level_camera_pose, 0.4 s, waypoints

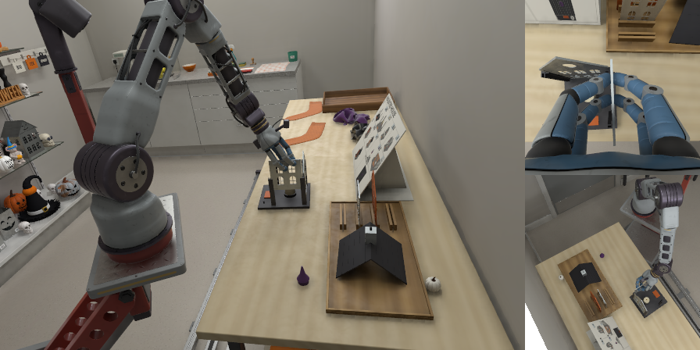R 24 526 1066, 49 86 -11, -16 -3 -99, 0, tips 18 -7 146, 18 6 146, -18 6 146, -18 -7 146. Base. Camera 702, -6 46 89, 99 12 0
R506631516549586489484497401000t500500500i500500500m500500500r500500500 B500500500

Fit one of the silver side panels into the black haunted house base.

R506646516549586489484497401000t500512494i500482491m500482491r500518491
